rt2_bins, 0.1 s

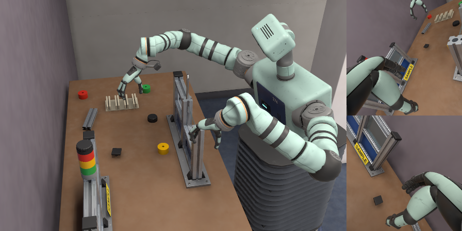R 633 -261 292, -5 4 -100, 100 6 -5, 62, tips 12 2 104, 18 76 105, 3 76 105. L 544 200 358, -3 -9 -100, -69 72 -4, 63, tips 5 -4 104, 18 -84 106, 3 -75 106. Base. Camera 1034 1032 1142, -34 -74 -58, -91 41 0

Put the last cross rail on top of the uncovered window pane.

0 128 128 128 128 128 128 59 128 128 128 128 128 128 128 128 128 128 128 128 128 128 128 57 128 128 128 128 128 128 128 128 128 131 106 135
